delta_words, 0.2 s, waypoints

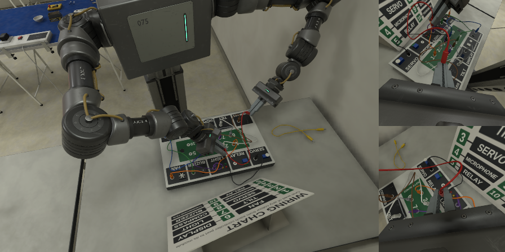R 88 693 356, 67 73 -15, -21 0 -98, 11. L 218 663 517, -63 65 -44, -57 0 82, 2. Base. Camera 831, -5 82 57, 100 6 0

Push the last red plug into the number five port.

R right 24 down 4 near 5 close 11 L right 0 close 2 B500500500
